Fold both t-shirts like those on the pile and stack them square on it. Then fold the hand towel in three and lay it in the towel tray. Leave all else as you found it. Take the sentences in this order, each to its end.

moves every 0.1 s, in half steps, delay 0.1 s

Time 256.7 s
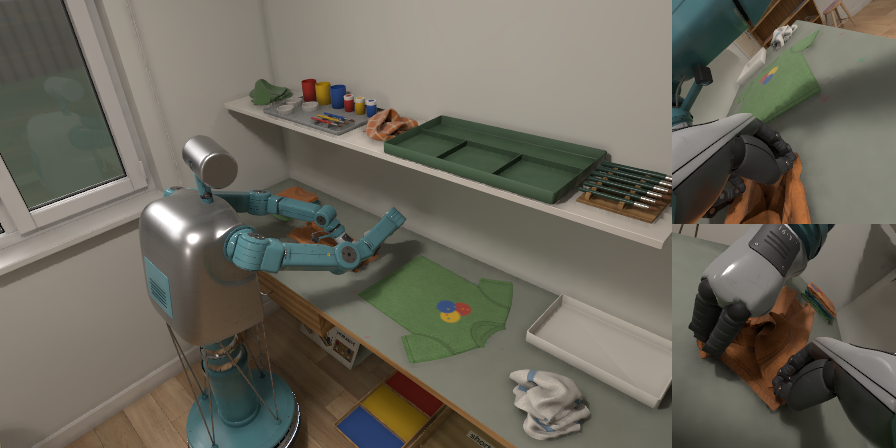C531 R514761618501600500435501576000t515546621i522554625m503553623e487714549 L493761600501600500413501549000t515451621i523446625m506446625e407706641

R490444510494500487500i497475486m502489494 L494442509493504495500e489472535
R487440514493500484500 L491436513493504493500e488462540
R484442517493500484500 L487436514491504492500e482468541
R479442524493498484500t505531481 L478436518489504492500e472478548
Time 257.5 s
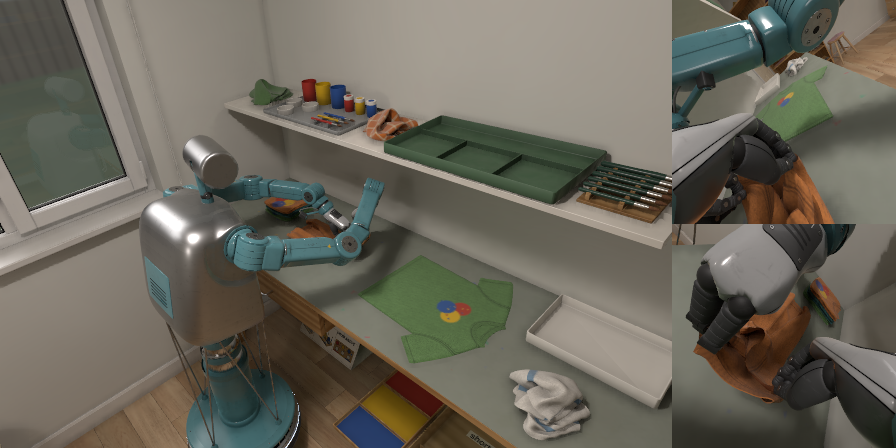C531 R507738626523597490436522574000t515547621i522555625m506553624e489706553 L486737607511599488416516552000t515451621i523447625m507446625e397698659

R467464534494500491500 L467468532493502495500
R482480519497500493500 L482484517
L495496505498500500500
hold
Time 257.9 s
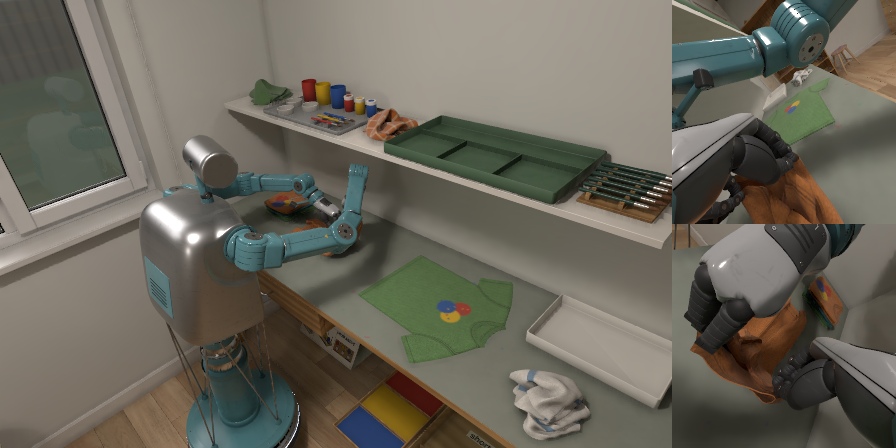C531 R501730633530594486438530572000t515547621i522555625m506553624e486701561 L480730613516597483418523553000t515451621i523447625m507446625e389697667

hold
L500500500
hold
hold
hold
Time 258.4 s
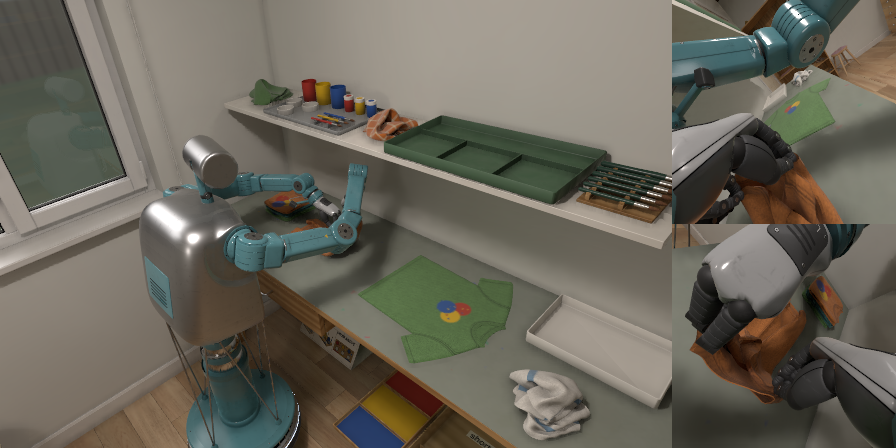C531 R501730633531594487438531572000t515547621i522555625m506553624e486701561 L479730613516597482418523552000t515451621i523447625m507446625e389698667

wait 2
Le501516494
Le503542484
Le505558476
Le506560471
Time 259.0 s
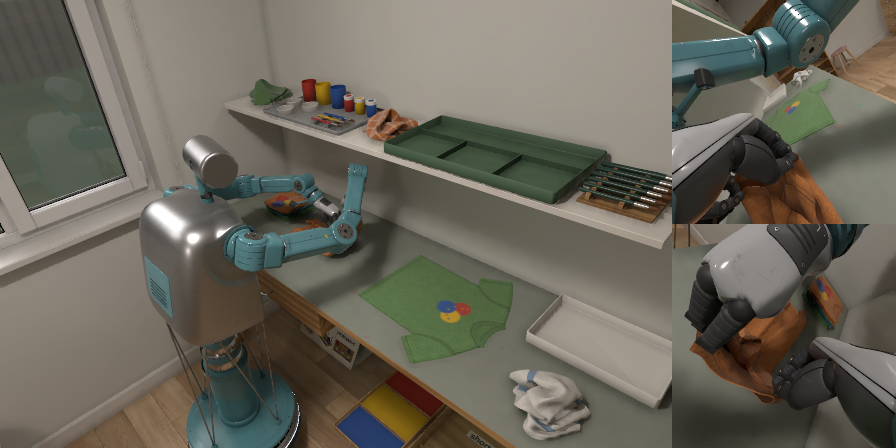C531 R501730633531594487438531572000t515547621i522555625m506553624e486701561 L479730613516597482418523553000t515451621i523447625m507446625e389702665

Le507558465
Le508554461
Le510552457
Le508536467
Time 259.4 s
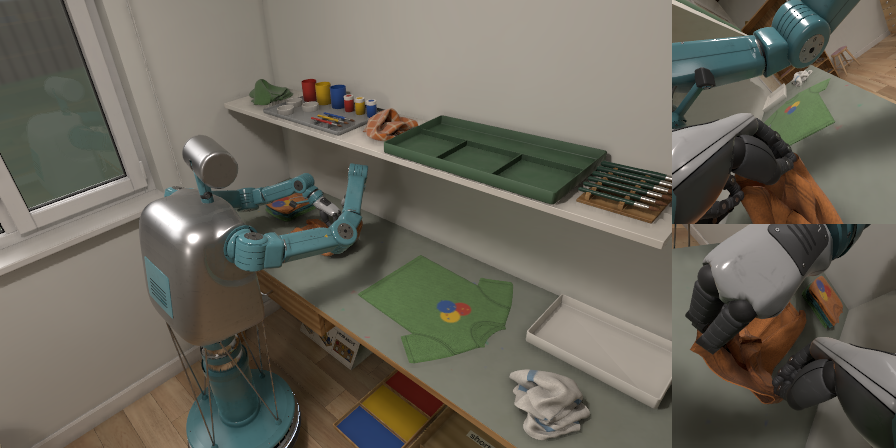C531 R501730633531594487438531572000t515547621i522555625m506553624e486701561 L479730613516597482418523553000t515452621i523447625m507446625e390714658

hold
hold
hold
hold
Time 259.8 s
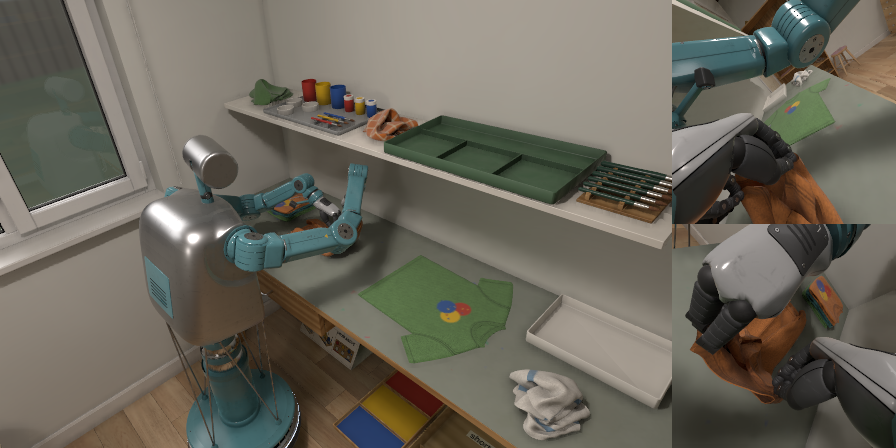C531 R501730633531594487438531572000t515547621i522555625m506553624e486701561 L479730613516597482418523553000t515452621i523447625m507446625e391719654

hold
B500502500
B500511500
B500525500
B500540501
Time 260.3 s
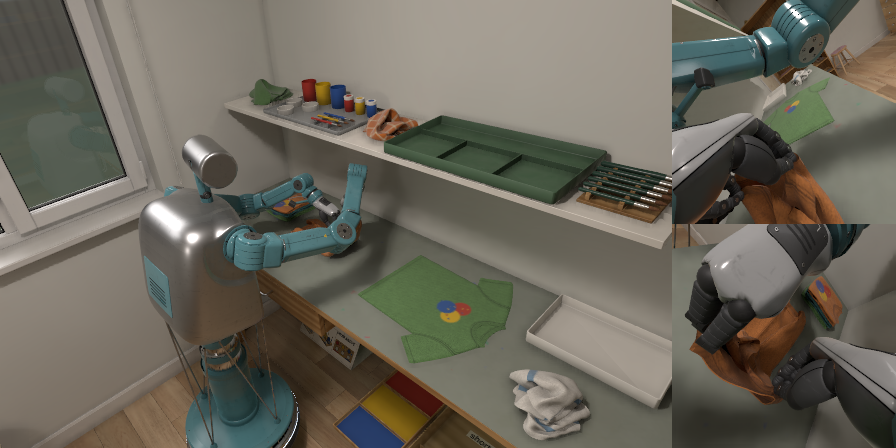C531 R500730634531594487438530572000t515547621i522555625m506553624e485701562 L479730614516597483418523553000t515452621i523447625m507446625e390719655

B500551501
B501555501
B501554501
B500548501
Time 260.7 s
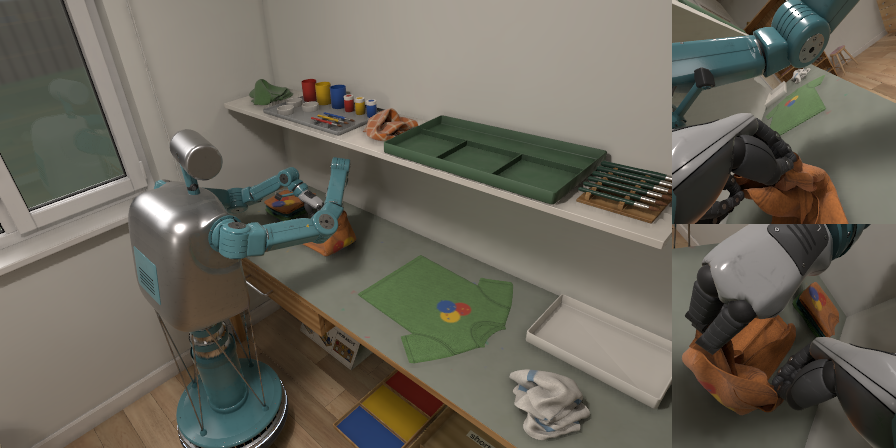C531 R483730652531594487438531572000t515547621i522555625m506553624e471701578 L462730633516597482418523552000t515452621i523447625m507446625e376718671

B500537501
B500522500
hold
hold
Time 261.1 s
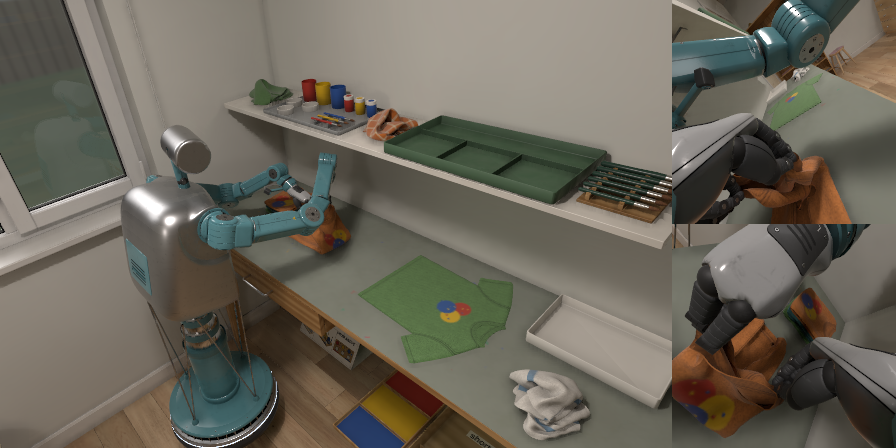C531 R473730663531594486438531572000t515547621i522555625m506553624e459701591 L452730644516597482418523552000t515452621i523447625m507446625e364719683

hold
hold
hold
hold
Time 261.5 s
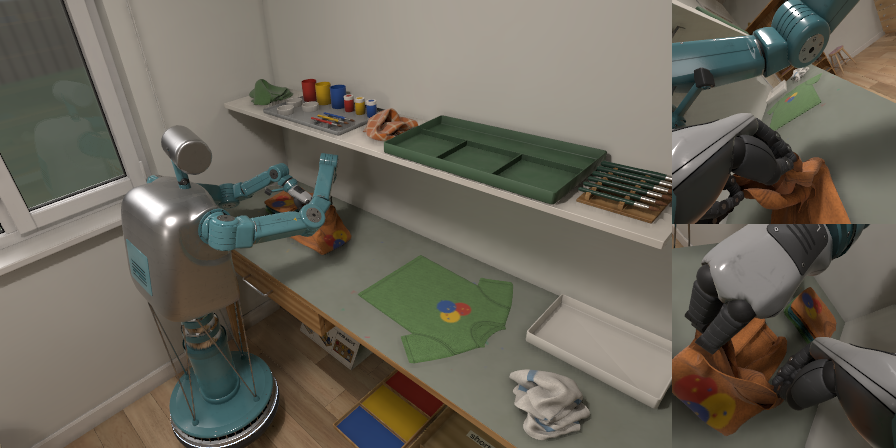C531 R474730662531594487438531572000t515547621i522555625m506553624e459701590 L453730643516597482418523552000t515452621i523447625m507446625e364719683

hold
hold
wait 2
R487502512497500495500 L487502512498500498500
R475504526494498489500e489486522 L472504527495498495500
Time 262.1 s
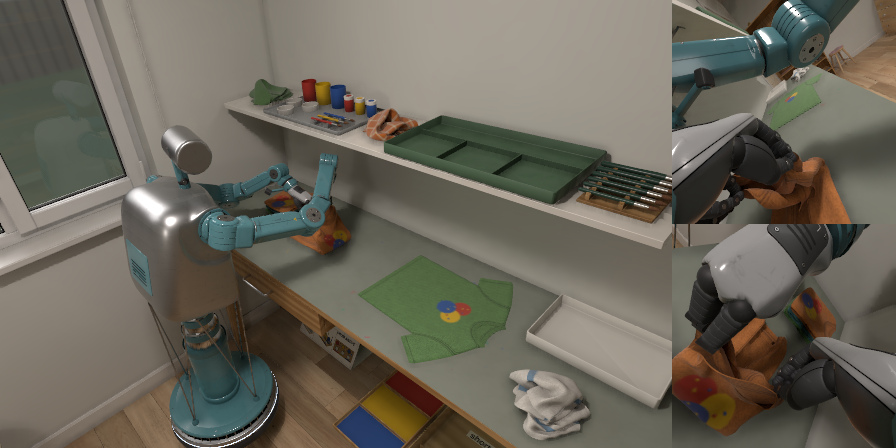C531 R474730663531594486438531572000t515547621i522555625m506553624e459701590 L452730643516597482418523552000t515452621i523447625m507446625e364719683

R462508537489498484500e481478535 L460510539491498492500
R457514543488498479500e473478546 L457516544487498491500
R457522544486498477500 L457522544487498491500
R459528541486496477500 L461526543488498489500
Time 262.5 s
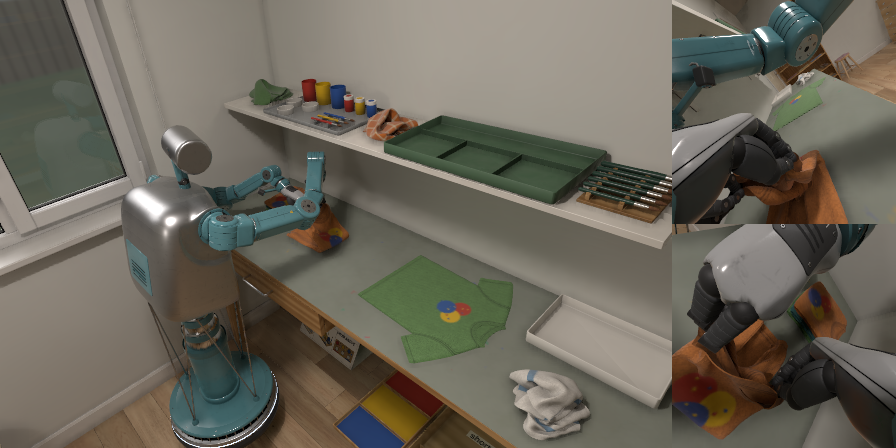C531 R466732670543588480442544568000t515547621i522555625m506553624e455697597 L444732651522595476419531549000t515452621i523447625m507446625e354724688

R465532534488496479500 L464532538490498490500
R470536529489496482500 L469538533489500492500
R472544527491496482500e463498533 L472544527489500492500
R474550528493494484500e463492532 L477550526487500491500
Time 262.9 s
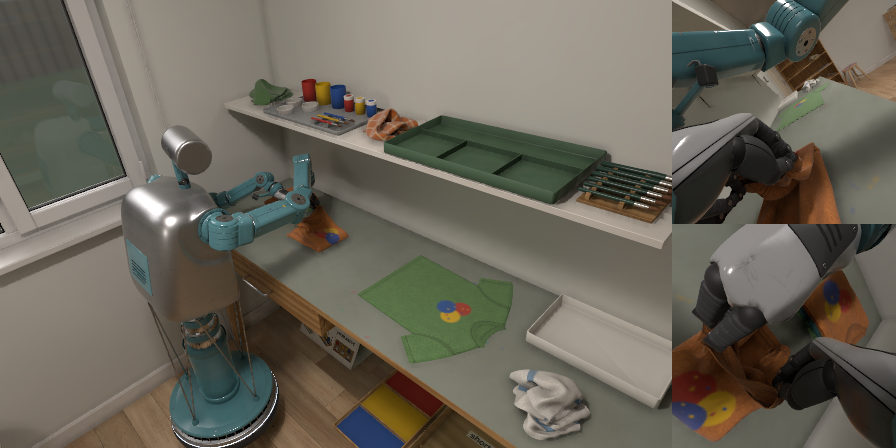C531 R460739677556578473448559562000t515547621i522555625m507553624e446696607 L437739658529591469421541546000t515452621i522447625m507446625e342732690

R481546523492496486500e464490528 L480546519491500492500
R489534516496498489500e471494523 L487534512493500493500
R494520509e486498511 L495520507
R497506504500498500500
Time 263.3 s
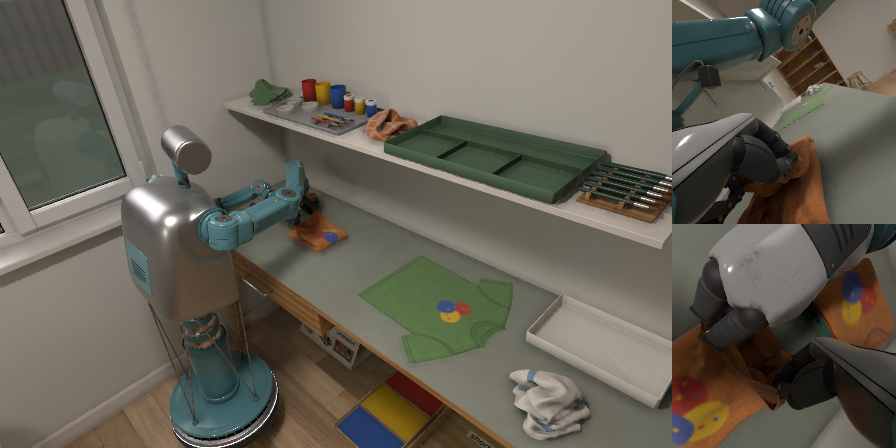C531 R457747681563572471452566558000t516547621i522555625m507554624e439695613 L434747661533587464423547543000t515452621i522447625m507446625e333737687

hold
hold
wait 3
R502502498 L500498498
hold
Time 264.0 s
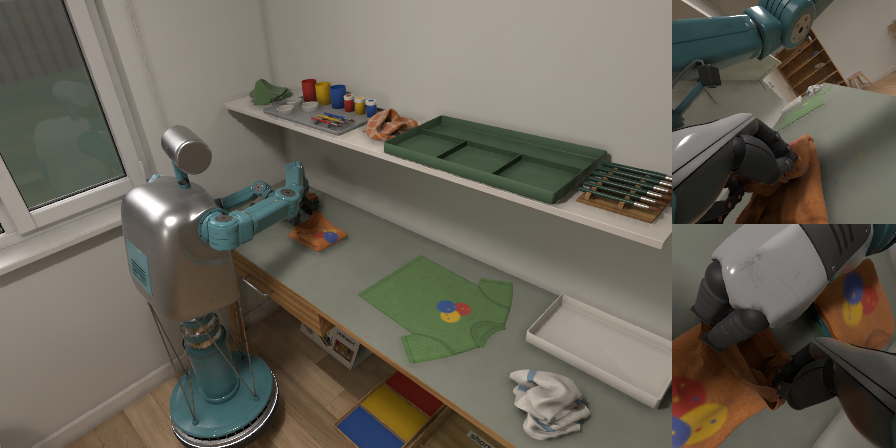C531 R456748682564572472451566557000t516547621i522555625m507554624e438694613 L434748662534587463423548543000t515452621i522447625m507446625e333737687

R500500500
hold
hold
hold
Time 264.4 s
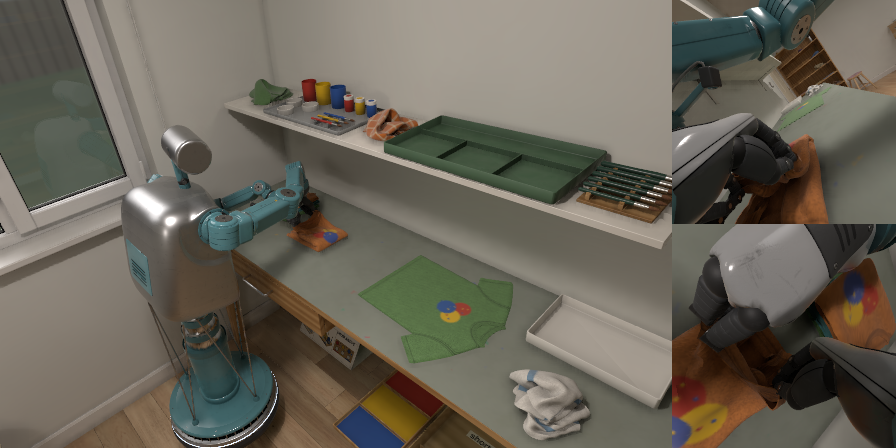C531 R456748681564572472451566557000t516547621i522555625m507554624e438695613 L434747662534587463423548543000t515452621i522447625m507446625e333737687

R495506505500500498500 L493506507498500498500
R490510510 L487512512496500497500
R487512514 L485514515494500497500
R487512514e481492513 L485512515495500495500
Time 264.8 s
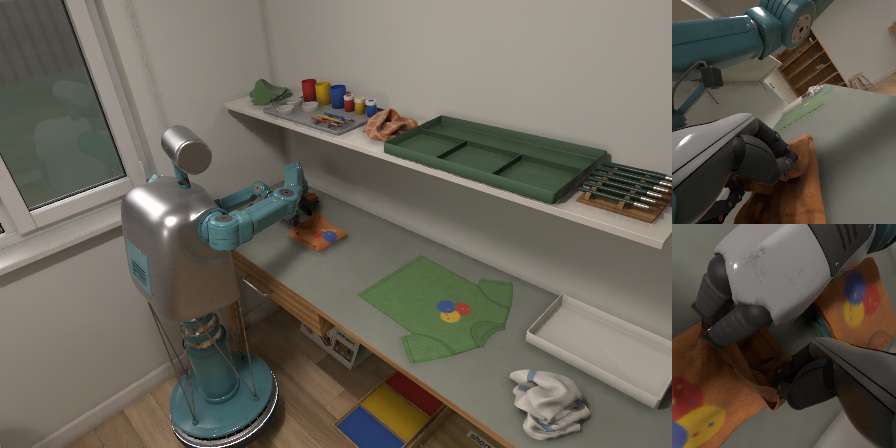C531 R455749683564571471452566557000t516547621i522555625m507554624e437695614 L432749663535586462424549542000t515452621i522447625m507446625e331738687

R489514514502498498500 L485514515
R489510512 L487512514496500497500
R493506507 L493508507
hold
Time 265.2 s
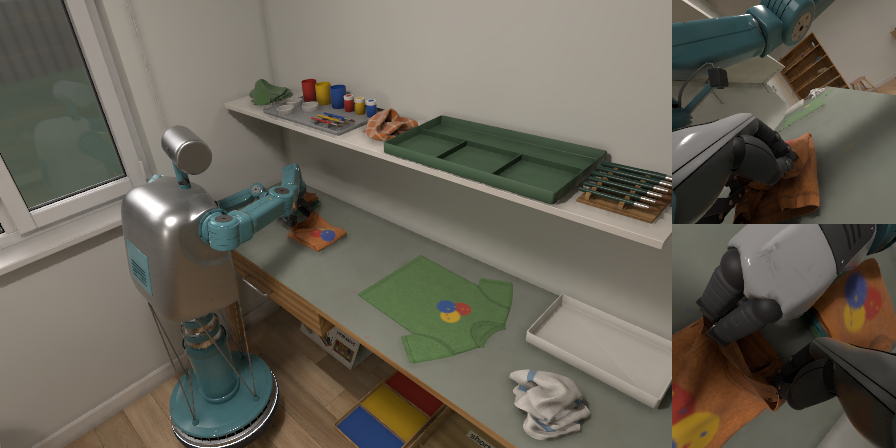C531 R453751685565571473452566558000t516547621i522555625m507554624e433694617 L430752666537584460425552541000t515452621i522447625m507446625e328740687

R500502502
hold
R500500500
hold
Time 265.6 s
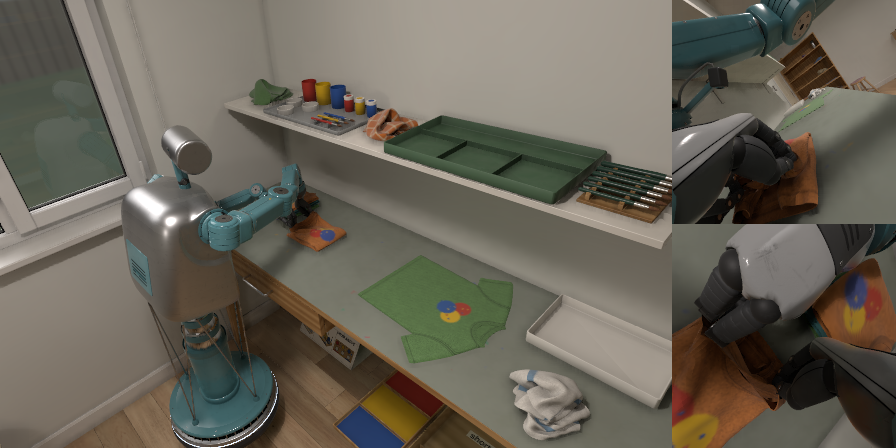C531 R453752686565571473452566558000t516547621i522555625m507554624e432694617 L430752666537584460425552541000t515452621i522447625m507446625e327740686

Rt505530482
R500498502t504522488i498480490m498491496 L500498502t504479488i497519490m498510494
R497496504t501505498i498492497m498497499 L499494504t502495498i498508497m498504498
R495492505t500486503i500506500m498508501 L497490506t501515503i500493500m498492500
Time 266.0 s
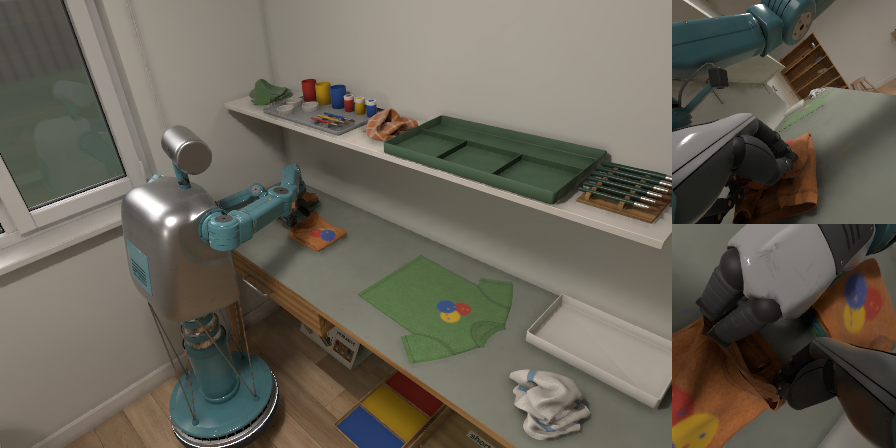C531 R453751686565571473452566558000t515547621i521555625m505554624e432694617 L430751666537584460425552541000t514451621i522447625m505447625e327740686

R495490505t501489503i501502500m500503501 L495488505t501513504i499496501m499496501
R495486507t501483503i501508500m500508501 L495486507t502521505i499490501m499490501
R495484507t500486501i500511500m500510500 L495484507t501519502i499487500m500489500
R495488505t500490500i500509500 L495488503t500511500i500490500
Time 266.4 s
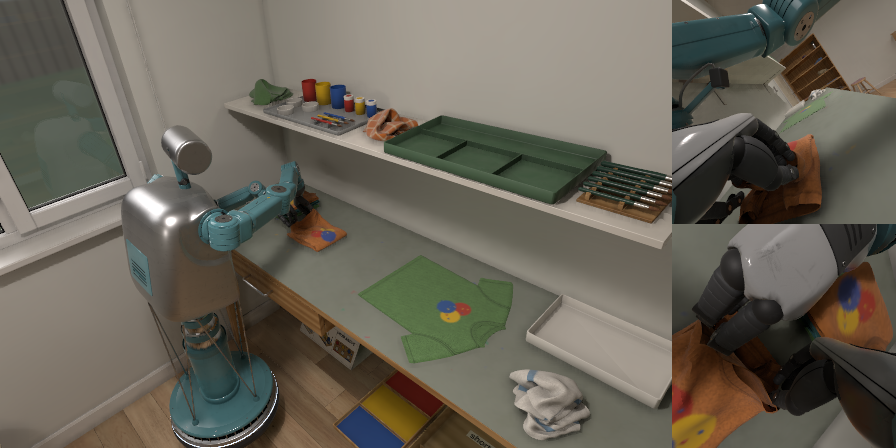C531 R452749687565571473452566558014t515532624i521561625m504562625e430693618 L429749667537584460425552541014t515468625i521439626m504439625e327739688

Rt500496500 Li500495500
Rm500501500 L500500500m500499500
Lt500499500
hold
R500496500 L500498500502498500500t500500501
R500488500504500503500m500501500 L500492498503496505500t500501500m500499500
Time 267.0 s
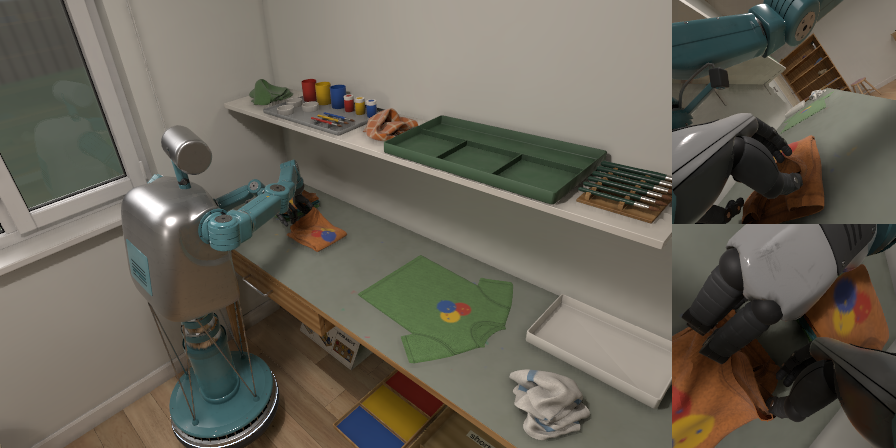C531 R451748687565571473452566558028t515525625i521568625m504568625e429692619 L428748668537584460425552540028t515475624i521432626m504432625e327739688

R502478502507500507500t500499500i500501500 L500486498506494509500i500499500
R504472503510500510500e531484486 L501482496509492514500
R502468502512500511500t500498500i500502500m500501500e538480483 L499480496511490516500t500501500i500498500m500499500
R502470502512500511500m500501500e534482480 L497476493513490517500i500499500
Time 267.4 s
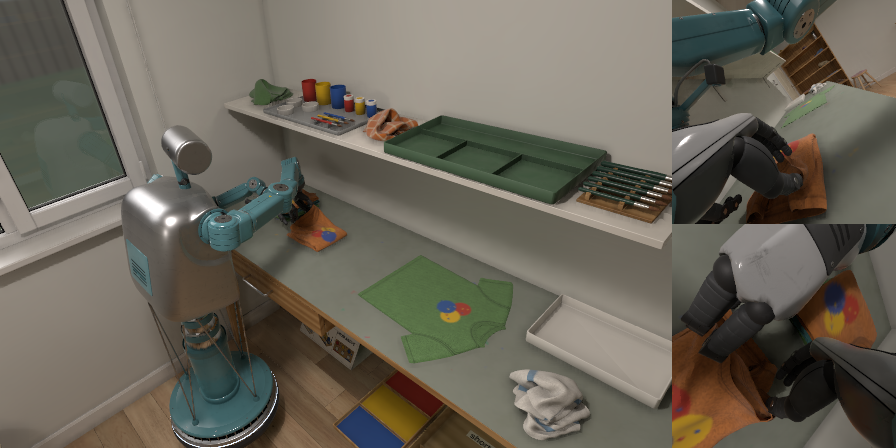C531 R451744688562575476449561560029t515525625i521569625m504569625e433690617 L428745667533588465420546539030t515475624i521431626m504431625e327736690

R504474501514502513500t500498500m500502500e537484479 L496476491511488518500t500502500i500499500m500498500
R506476499517504516500i500501500m500501500e547486470 L496476487511484518500
R511478496521504516500i500501500m500501500e554492462 L499478485511480518500i500499500
R514480492523506517500t500499500e556500456 L501476482509478516500
